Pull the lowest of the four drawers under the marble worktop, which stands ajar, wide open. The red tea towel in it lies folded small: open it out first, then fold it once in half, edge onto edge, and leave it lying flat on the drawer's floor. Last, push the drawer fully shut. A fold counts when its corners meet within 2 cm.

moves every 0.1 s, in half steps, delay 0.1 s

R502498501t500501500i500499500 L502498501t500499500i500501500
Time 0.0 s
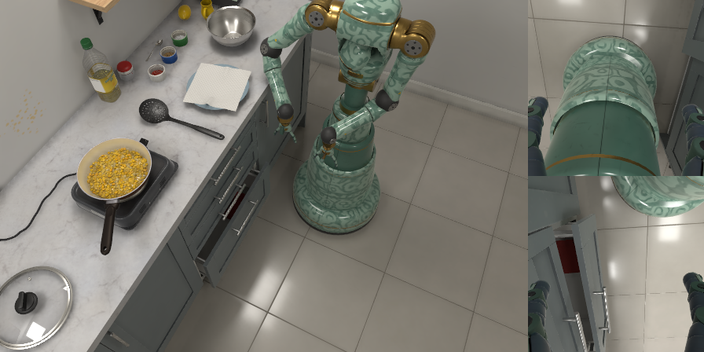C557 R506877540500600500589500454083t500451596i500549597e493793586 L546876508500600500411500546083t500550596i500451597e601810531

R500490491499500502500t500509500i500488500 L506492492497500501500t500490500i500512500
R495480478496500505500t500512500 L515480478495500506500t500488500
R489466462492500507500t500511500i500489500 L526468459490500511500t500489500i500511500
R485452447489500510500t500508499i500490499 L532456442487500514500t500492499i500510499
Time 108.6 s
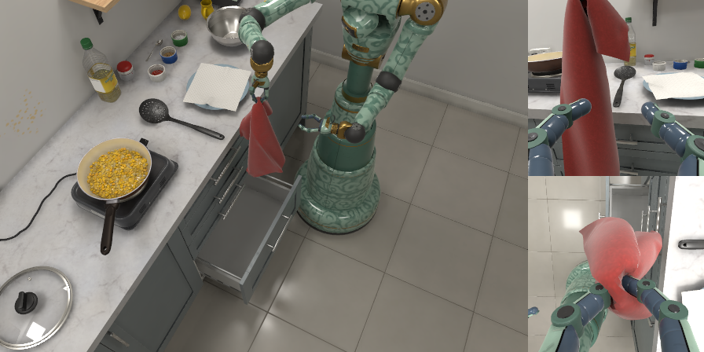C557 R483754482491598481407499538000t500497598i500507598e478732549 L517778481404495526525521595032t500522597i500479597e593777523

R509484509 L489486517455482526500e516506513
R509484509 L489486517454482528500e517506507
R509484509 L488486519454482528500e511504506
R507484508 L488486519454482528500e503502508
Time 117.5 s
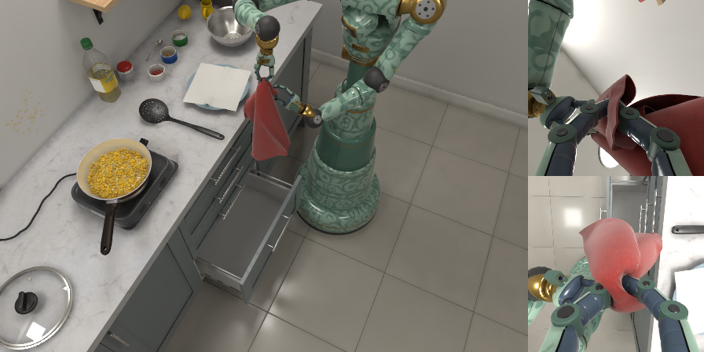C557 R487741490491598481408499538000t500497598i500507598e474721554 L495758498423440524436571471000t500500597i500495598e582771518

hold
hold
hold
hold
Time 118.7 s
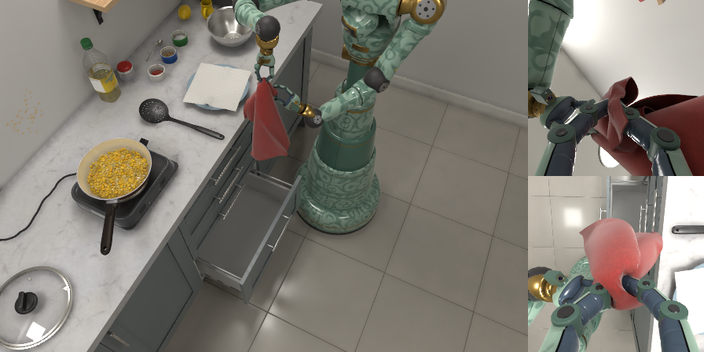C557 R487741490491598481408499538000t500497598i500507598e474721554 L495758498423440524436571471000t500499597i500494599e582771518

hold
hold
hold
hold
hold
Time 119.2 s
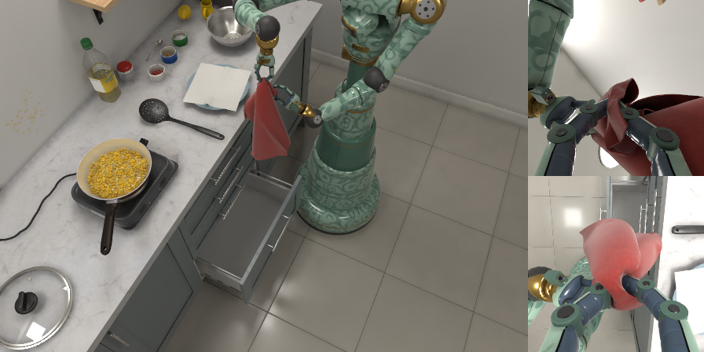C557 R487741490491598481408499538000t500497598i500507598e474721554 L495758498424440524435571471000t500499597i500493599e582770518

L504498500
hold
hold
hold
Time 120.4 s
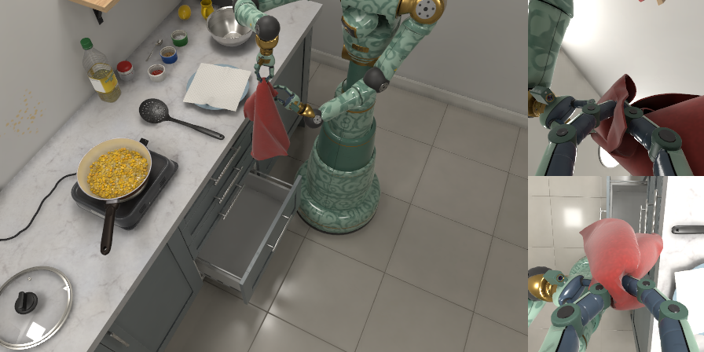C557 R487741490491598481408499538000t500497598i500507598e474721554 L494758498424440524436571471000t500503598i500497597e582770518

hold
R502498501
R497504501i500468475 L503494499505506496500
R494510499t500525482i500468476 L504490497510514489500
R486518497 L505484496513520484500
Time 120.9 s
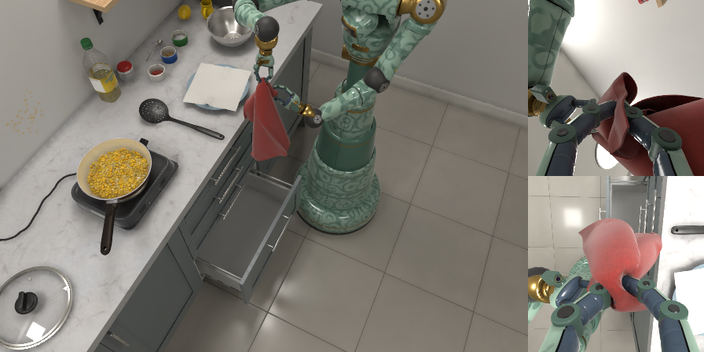C557 R486742490491598481407499538000t500497598i500507598e474721555 L494758498423442525437574477000t500503598i500497597e583771517

R480524494t500524483i500469477 L503480495516526479500
R478526495t500517488i500476484 L503480495518530475500
R478526495t500506495i500488494 L503480495518532474500
R480522496t500490498i500505499 L503480495520532475500
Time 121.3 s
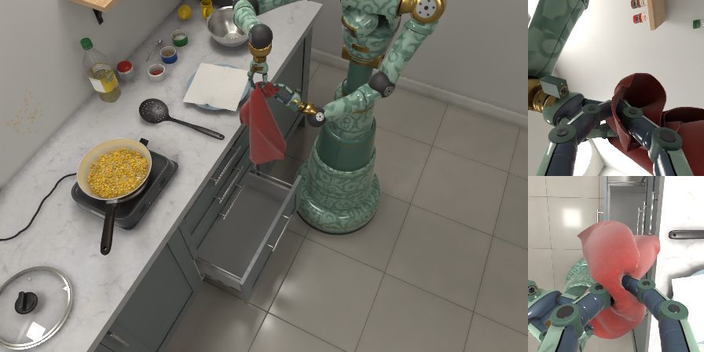C557 R481748488491598481408499538000t500496598i500507598e474723556 L494754497420452536448586499000t500503598i500497597e586769509

R483518498t500495498i500501499 L503482495520530475500
R489508499t500485498i500512499 L505484498518526471500t500477484
R494498499t500494500i500506500 L507486499518524466500
R496494500t500490500i500511500 L507486499518524466500
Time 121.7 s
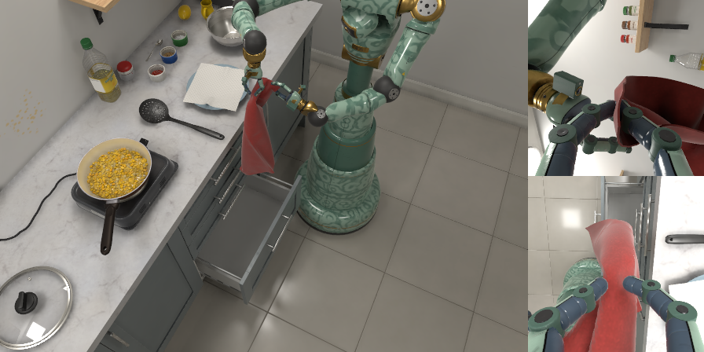C557 R477750487491598481408499538018t500484596i500513596e474724556 L495751496419464546471593521000t500502598i500495598e588765500

R496494500i500506500 L505486498518526466500
R492494503t500493500i500508500 L503488499518526466500i500531477
R493494505t500495500i500506500 L504486497518522466500i500531476
R485496515493490501500t500494500i500507500 L505478498516516465500t500480486
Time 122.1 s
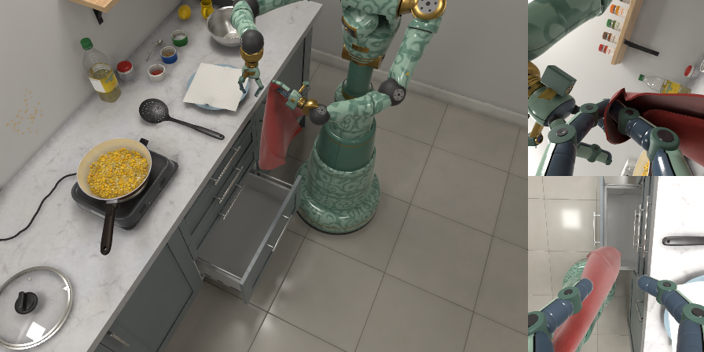C557 R475750487491598481408499538033t500478596i500521597e474724556 L495749495421478557500593537000t500501597i500495598e589759492

R476496524485478499500t500495500i500506500 L507468499515512463500
R472498532480472496500t500496500i500505500 L506462501517510459500
R467500537479470493500 L504462500515508458500
R464498538478468495500 L505462498513508457500
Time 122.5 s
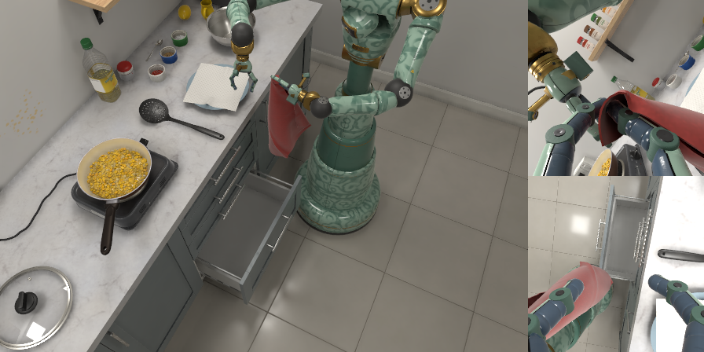C557 R469749493499594467402506519043t500473596i500527597e472724569 L495742495421494561530584546000t500499597i500491599e591749483

R465498536478468495500 L506462497513506457500
R470500536478468495500 L508460497515506458500
R471504537476468494500 L508462497514504460500
R480512537476466494500 L505464498513498462500i500534475
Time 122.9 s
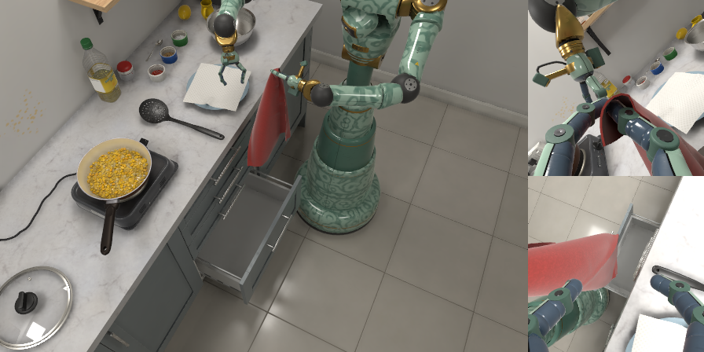C557 R461750500512587453401511494044t500472596i500528597e471722582 L496735494425511565555565553000t500499597i500492599e591736476

R493520535474464493500 L505468498512492464500
R503524533473464495500 L507470499512490465500e504442484
R507526533473464495500 L507470499512488468500e505442487
R508528531473464495500 L506472501511486470500e503442490
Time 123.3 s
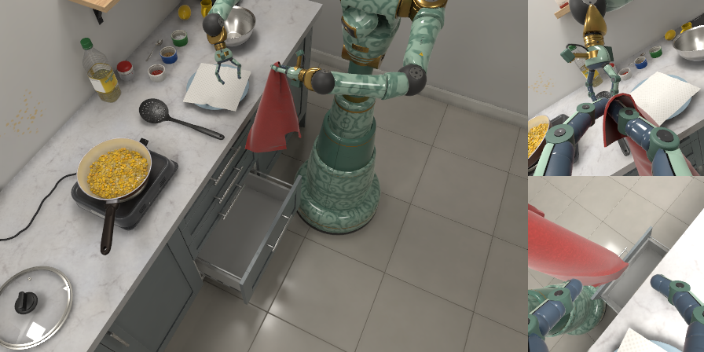C557 R460755507531576443407512466044t500472596i500528597e473721591 L497728493425525561565543562000t500500597i500492599e592723473

R506528531473462495500 L506472501510486469500
R506528531475462496500 L507472499510486469500
R508528531476464494500 L505472498510486469500
R509528530476466494500 L505474498510488469500
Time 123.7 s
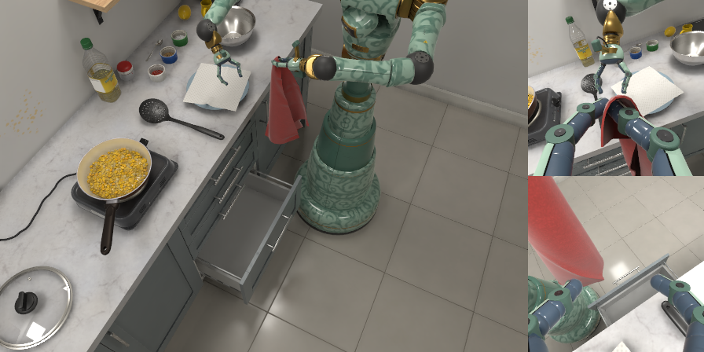C557 R461761514550563440420507440044t500472596i500528597e474723593 L497723493426538556566522572000t500500597i500492599e592711472

R508524527478468495500 L504476500510488473500
R506516519483476498500 L506482501508492481500e491484504
R505510512489486499500 L506488501504496488500e494494503
L504494500501498494500e492502503
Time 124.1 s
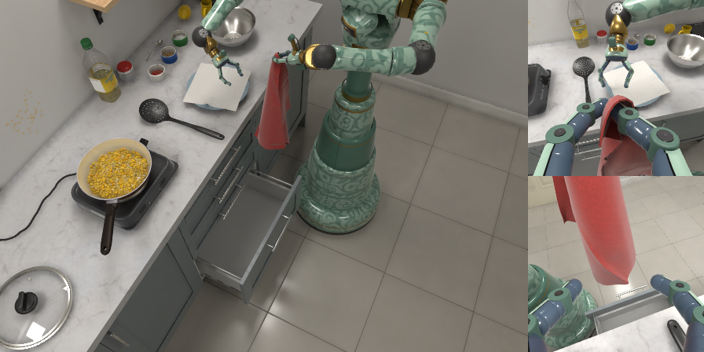C557 R462766518562554443432500427044t500472596i500528597e474727591 L497720493430546554564508577000t500500597i500492599e591705473

Le496500503
hold
hold
hold
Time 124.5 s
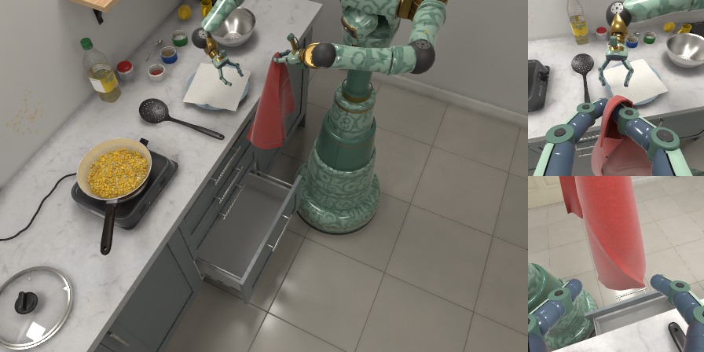C557 R462766518562553443432500426044t500472596i500528597e474727591 L497719493430547553564508577000t500500597i500492599e591705473

hold
hold
R505498503
hold
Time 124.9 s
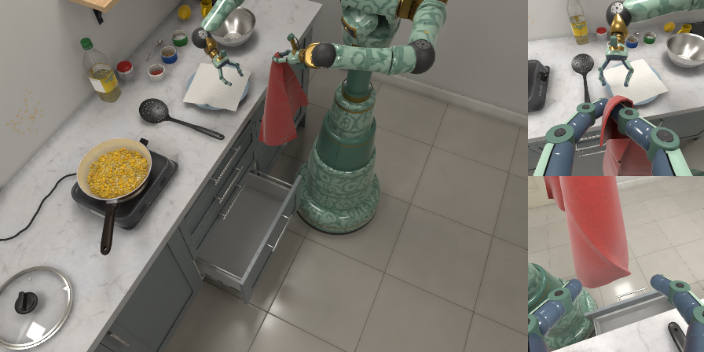C557 R462766518562553443432500426044t500472596i500528597e474727591 L497719493430547553564508577000t500500597i500492599e591705473

R504498502
hold
hold
hold
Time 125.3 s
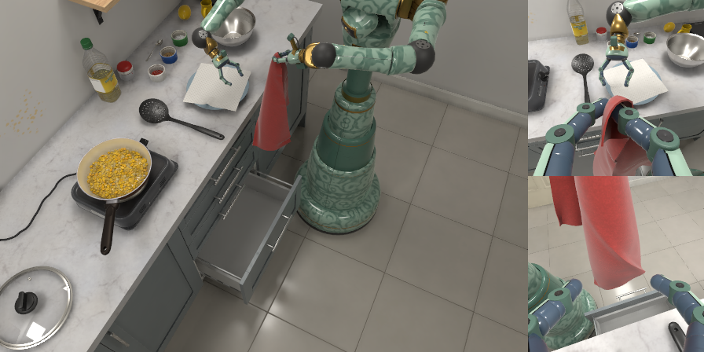C557 R462766518562554443432500426044t500472596i500528597e474727591 L497719493430547553564508577000t500500597i500492599e591705473

hold
hold
hold
hold
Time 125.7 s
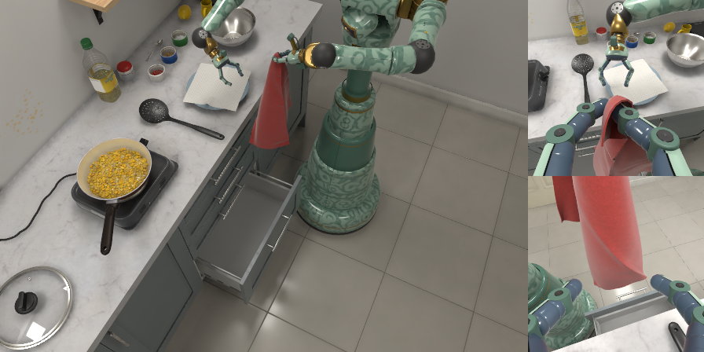C557 R462766518562553443432500426044t500472596i500528597e474727591 L497719493430547553564508577000t500500597i500492599e591705473

hold
hold
hold
hold
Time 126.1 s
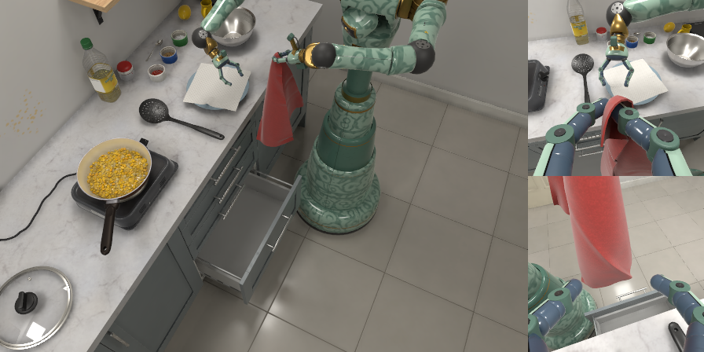C557 R462766518562553443432500426044t500472596i500528597e474727591 L497719493430547553564508577000t500500597i500492599e591705473

hold
hold
hold
hold
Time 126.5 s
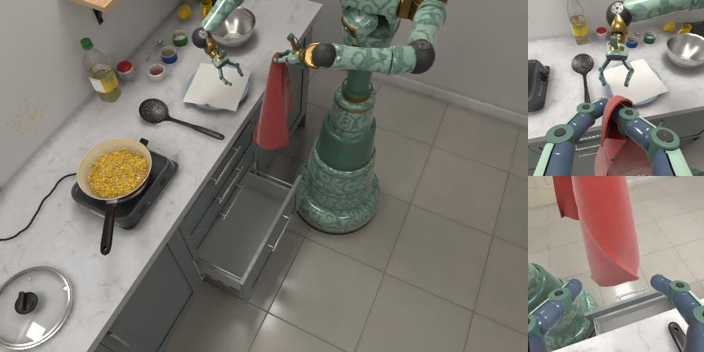C557 R462766518562553443432500426044t500472596i500528597e474727591 L497719493430547553564508577000t500500597i500492599e591705473

hold
hold
hold
hold
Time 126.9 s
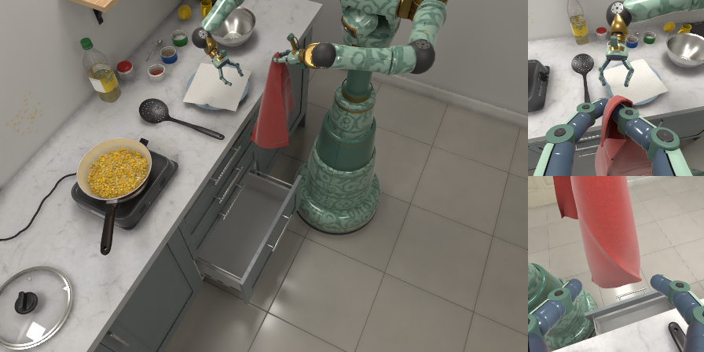C557 R462766518562553443432500426044t500472596i500528597e474727591 L497719493430547553564508577000t500500597i500492599e591705473

hold
hold
hold
hold
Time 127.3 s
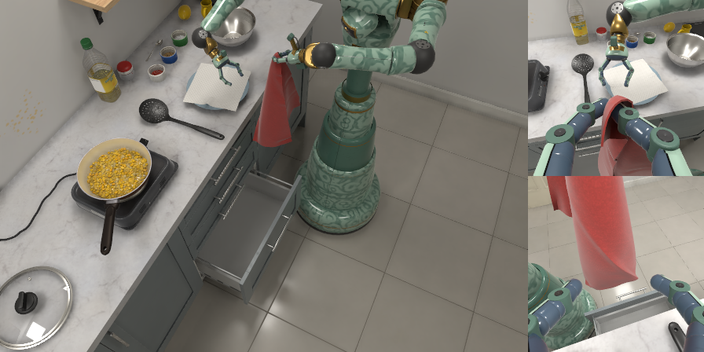C557 R462766518562553443432500426044t500472596i500528597e474727591 L497719493430547553564508577000t500500597i500492599e591705473

hold
hold
hold
hold
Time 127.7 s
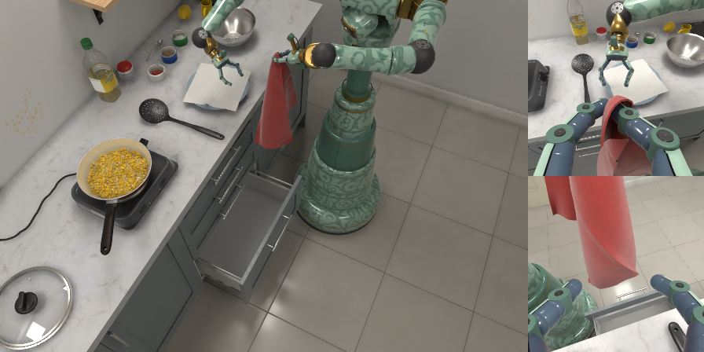C557 R462766518562553443432500426044t500472596i500528597e474727591 L497719493430547553564508577000t500500597i500492599e591705473

hold
hold
hold
hold
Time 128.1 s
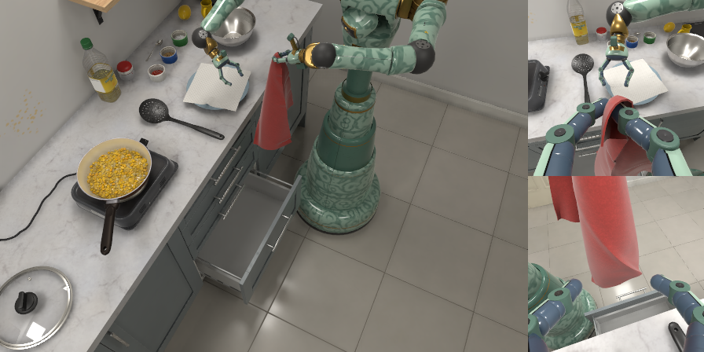C557 R462766518562553443432500426044t500472596i500528597e474727591 L497719493430547553564508577000t500500597i500492599e591705473

hold
hold
hold
hold
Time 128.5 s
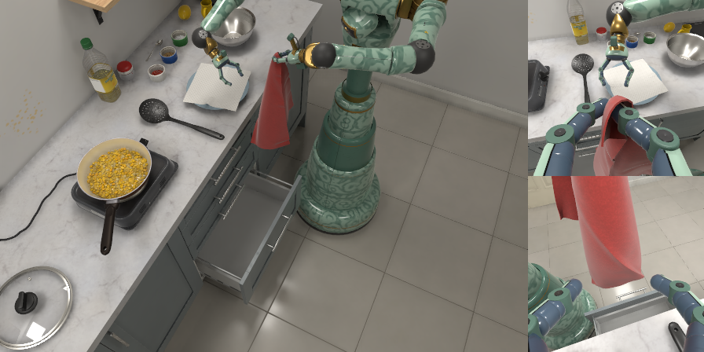C557 R462766518562553443432500426044t500472596i500528597e474727591 L497719493430547553564508577000t500500597i500492599e591705473

hold
hold
hold
hold
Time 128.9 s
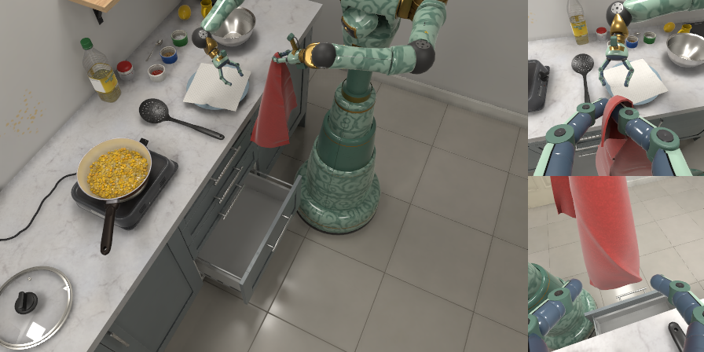C557 R462766518562553443432500426044t500472596i500528597e474727591 L497719493430547553564508577000t500500597i500492599e591705473

hold
hold
hold
hold
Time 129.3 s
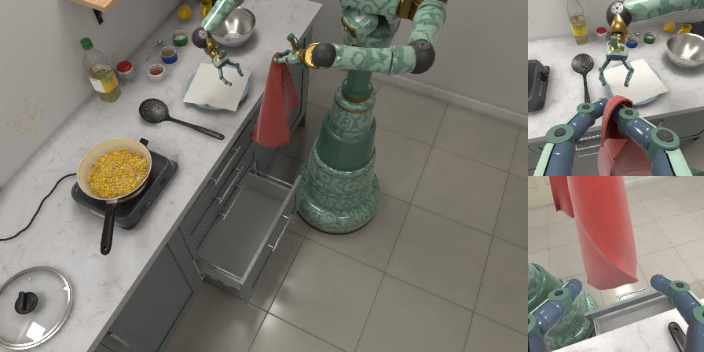C557 R462766518562553443432500426044t500472596i500528597e474727591 L497719493430547553564508577000t500500597i500492599e591705473

hold
hold
hold
hold
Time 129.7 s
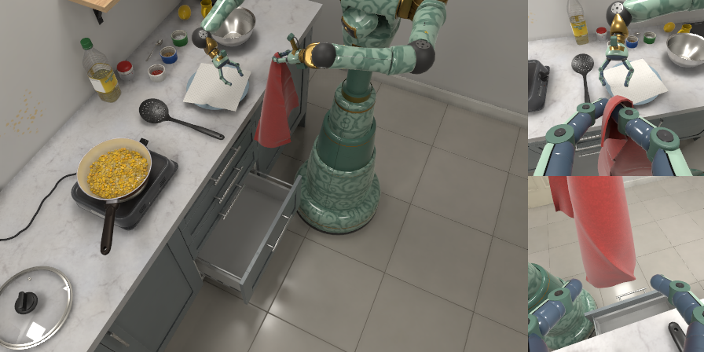C557 R462766518562553443432500426044t500472596i500528597e474727591 L497719493430547553564508577000t500500597i500492599e591705473

hold
hold
hold
hold
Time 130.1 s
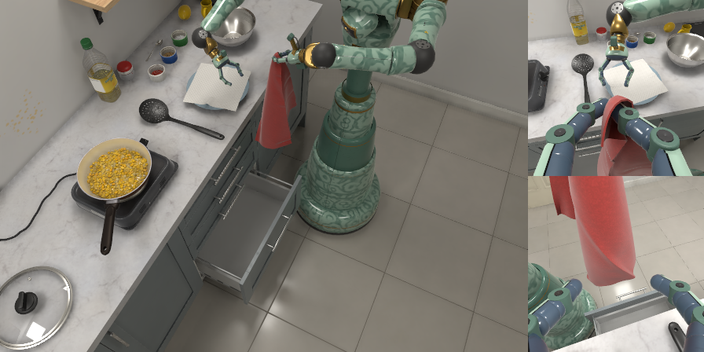C557 R462766518562553443432500426044t500472596i500528597e474727591 L497719493430547553564508577000t500500597i500492599e591705473

hold
hold
hold
hold
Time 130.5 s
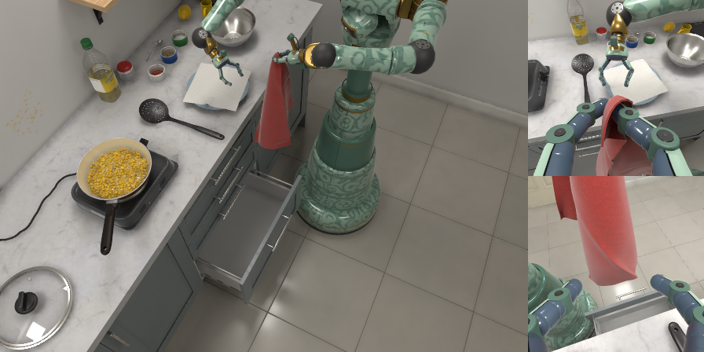C557 R462766518562553443432500426044t500472596i500528597e474727591 L497719493430547553564508577000t500500597i500492599e591705473

hold
hold
hold
hold
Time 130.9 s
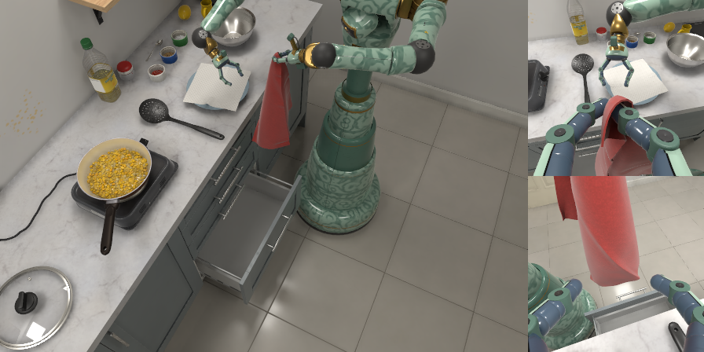C557 R462766518562553443432500426044t500472596i500528597e474727591 L497719493430547553564508577000t500500597i500492599e591705473

hold
hold
hold
hold
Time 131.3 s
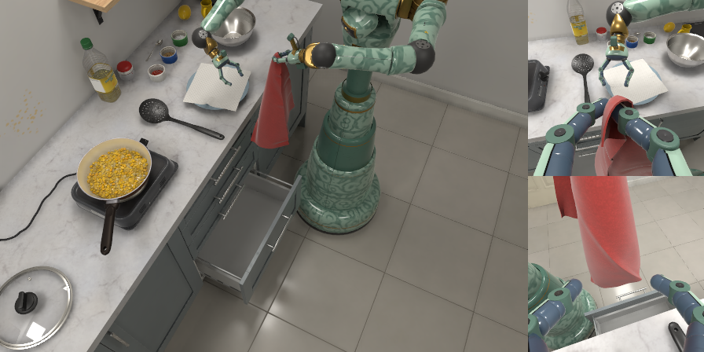C557 R462766518562553443432500426044t500472596i500528597e474727591 L497719493430547553564508577000t500500597i500492599e591705473

hold
hold
hold
hold
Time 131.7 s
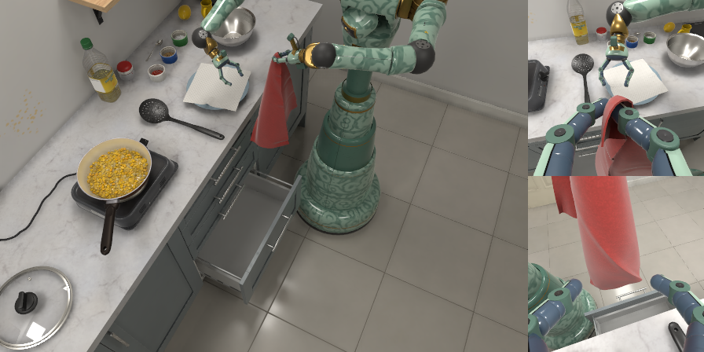C557 R462766518562553443432500426044t500472596i500528597e474727591 L497719493430547553564508577000t500500597i500492599e591705473

hold
hold
hold
hold
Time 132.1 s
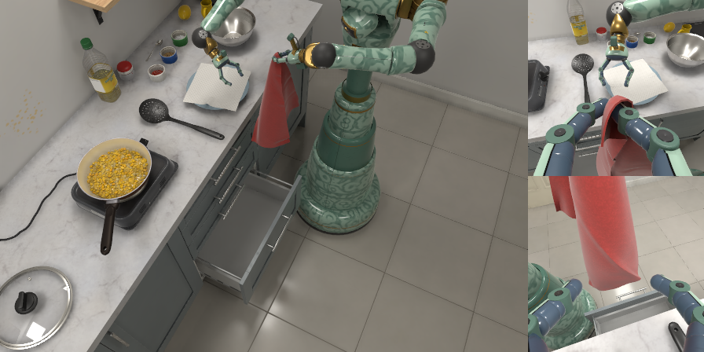C557 R462766518562553443432500426044t500472596i500528597e474727591 L497719493430547553564508577000t500500597i500492599e591705473

hold
hold
hold
hold
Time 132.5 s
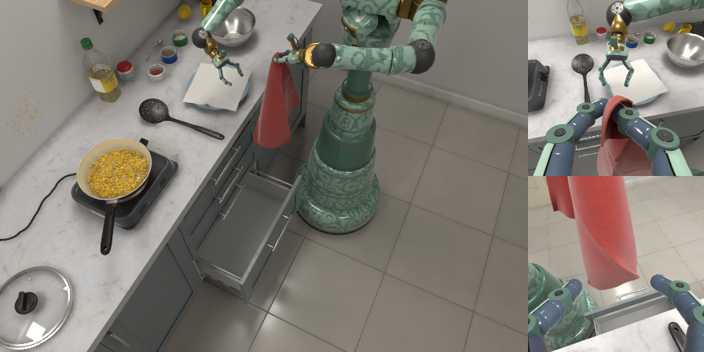C557 R462766518562553443432500426044t500472596i500528597e474727591 L497719493430547553564508577000t500500597i500492599e591705473

hold
hold
hold
hold
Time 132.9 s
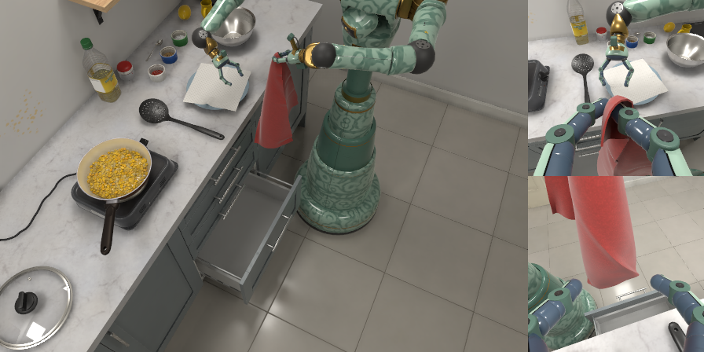C557 R462766518562553443432500426044t500472596i500528597e474727591 L497719493430547553564508577000t500500597i500492599e591705473

hold
hold
hold
hold
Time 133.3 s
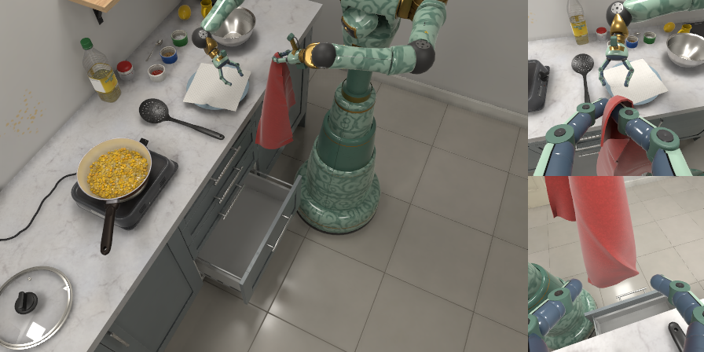C557 R462766518562553443432500426044t500472596i500528597e474727591 L497719493430547553564508577000t500500597i500492599e591705473

hold
hold
hold
hold
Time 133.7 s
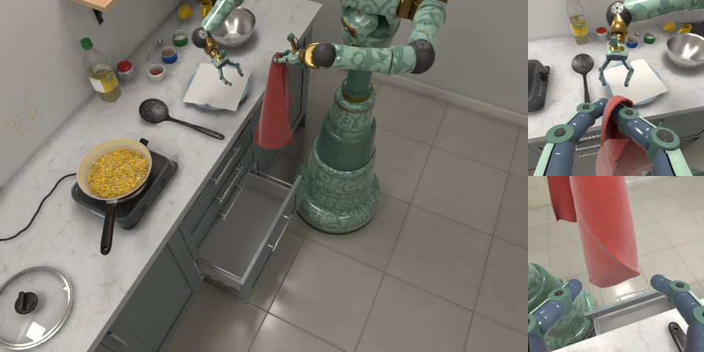C557 R462766518562553443432500426044t500472596i500528597e474727591 L497719493430547553564508577000t500500597i500492599e591705473

hold
hold
hold
hold
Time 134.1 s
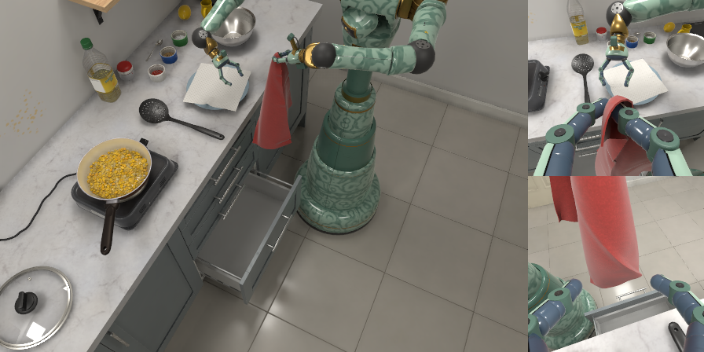C557 R462766518562553443432500426044t500472596i500528597e474727591 L497719493430547553564508577000t500500597i500492599e591705473

hold
hold
hold
hold
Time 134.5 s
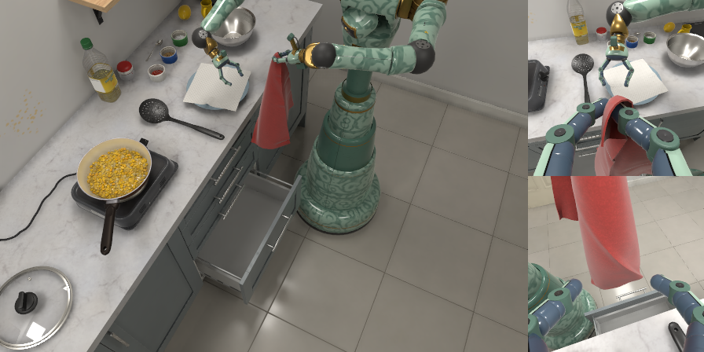C557 R462766518562553443432500426044t500472596i500528597e474727591 L497719493430547553564508577000t500500597i500492599e591705473

hold
hold
hold
hold
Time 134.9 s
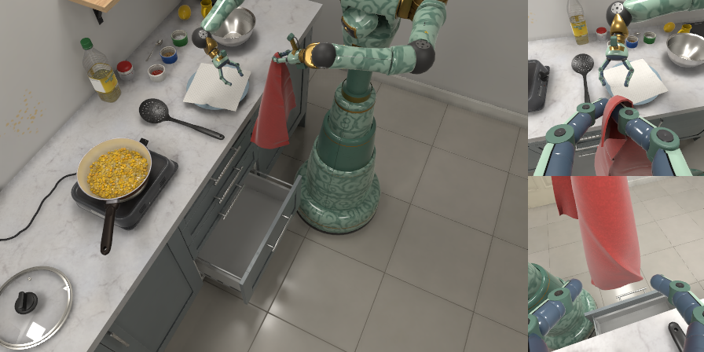C557 R462766518562553443432500426044t500472596i500528597e474727591 L497719493430547553564508577000t500500597i500492599e591705473

hold
hold
hold
hold
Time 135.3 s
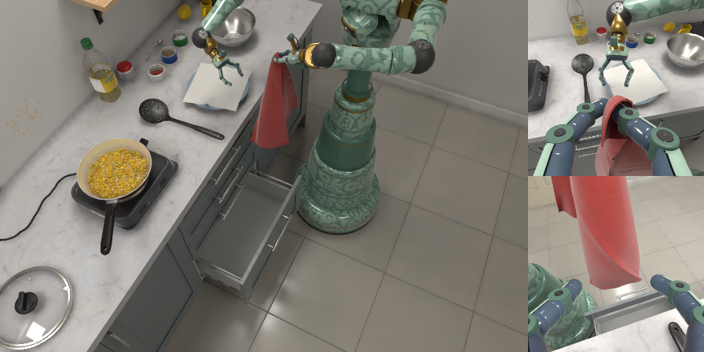C557 R462766518562553443432500426044t500472596i500528597e474727591 L497719493430547553564508577000t500500597i500492599e591705473

hold
hold
hold
hold
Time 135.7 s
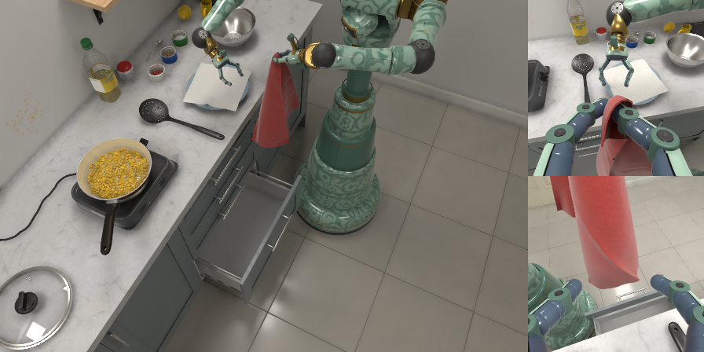C557 R462766518562553443432500426044t500472596i500528597e474727591 L497719493430547553564508577000t500500597i500492599e591705473

hold
hold
hold
hold
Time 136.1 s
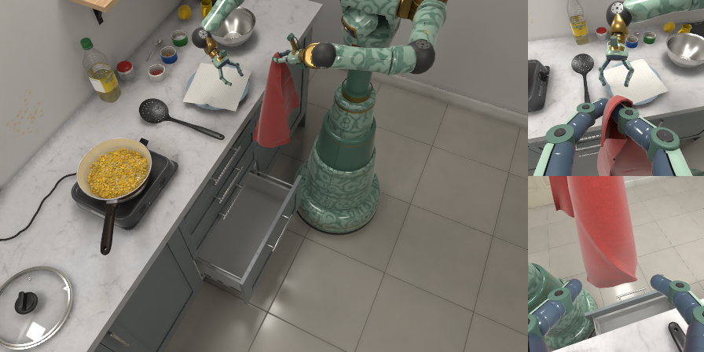C557 R462766518562553443432500426044t500472596i500528597e474727591 L497719493430547553564508577000t500500597i500492599e591705473

hold
hold
hold
hold
